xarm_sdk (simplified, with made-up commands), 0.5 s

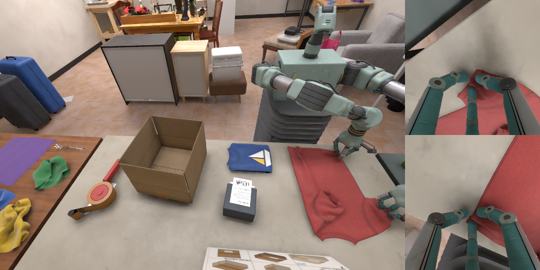R 332 179 816, 0 5 -100, -1 -100 -5, 18, tips 0 -17 147, 16 8 146, -15 8 146. L 603 249 816, -2 5 -100, 100 -1 -2, 18, tips 0 15 146, 16 -9 147, -14 -9 146. Base. Camera 965 -385 1561, -69 -13 -71, -12 99 -7
right.set_servo_cartesian([332.4, 179.2, 815.9, -177.1, -0.1, -0.8])
right.set_gripper_position(108)
right.move_thumb(0.0, -16.5, 146.5)
right.move_index(15.9, 8.2, 146.1)
right.move_middle(-14.5, 8.1, 145.9)
left.set_servo_cartesian([603.1, 248.9, 815.7, -178.7, -2.7, 89.3])
left.set_gripper_position(105)
left.move_thumb(0.0, 15.1, 145.8)
left.move_index(16.3, -9.1, 146.6)
left.move_middle(-14.0, -8.8, 145.9)
base.move(0.0, 0.0, 0.0)

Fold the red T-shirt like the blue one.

right.set_servo_cartesian([332.3, 177.7, 814.7, -177.1, 0.0, -0.8])
right.set_gripper_position(15)
right.move_thumb(0.0, -6.9, 146.6)
right.move_index(8.5, 4.8, 146.8)
right.move_middle(-7.3, 4.5, 146.6)
left.set_servo_cartesian([602.9, 248.3, 812.2, -178.5, -2.8, 89.2])
left.set_gripper_position(0)
left.move_thumb(0.0, 6.9, 146.5)
left.move_index(7.9, -4.5, 146.8)
left.move_middle(-8.1, -5.0, 146.4)
